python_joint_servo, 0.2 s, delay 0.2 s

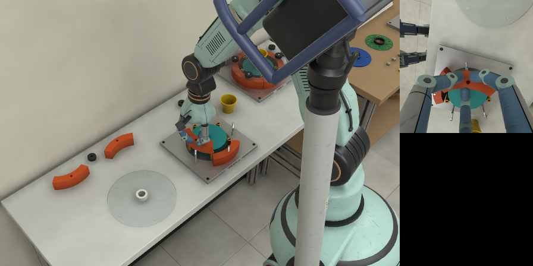R joints 0 13 128 10 32 15, 355 26 948, -1 9 -100, 92 -39 -4, 18, tips 0 -14 144, 13 7 144, -21 10 147. Torso joints 288. Base. Camera -211 755 1932, 42 -55 -72, -79 -61 1
arm.servo_j([-0.007, 0.230, 2.237, 0.173, 0.563, 0.262])
arm.gripper.move(0.018)
arm.move_thumb(0.000, -0.014, 0.144)
arm.move_index(0.013, 0.007, 0.144)
arm.move_middle(-0.021, 0.010, 0.147)
torso.move(0.288)
base.move(0.000, 0.000, 0.000)

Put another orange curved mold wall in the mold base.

arm.servo_j([0.044, 0.242, 2.237, 0.302, 0.577, 0.104])
arm.gripper.move(0.004)
arm.move_thumb(0.000, -0.010, 0.143)
arm.move_index(0.007, 0.011, 0.143)
arm.move_middle(-0.008, 0.003, 0.141)
